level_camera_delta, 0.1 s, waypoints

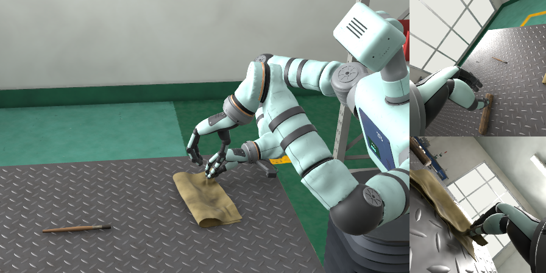R 41 880 1406, -69 71 -18, -63 -70 -33, 0, tips 12 34 106, 17 43 106, 2 40 106. L 27 619 1056, 0 100 0, 100 0 -2, 26, tips 13 -20 104, 18 -59 105, 3 -58 106. Camera 913, 1 47 88, 100 -3 0

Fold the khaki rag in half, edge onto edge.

R503500496500507500500t503520494i499488495m501494497 L500501499500500500501t500500500i500499500
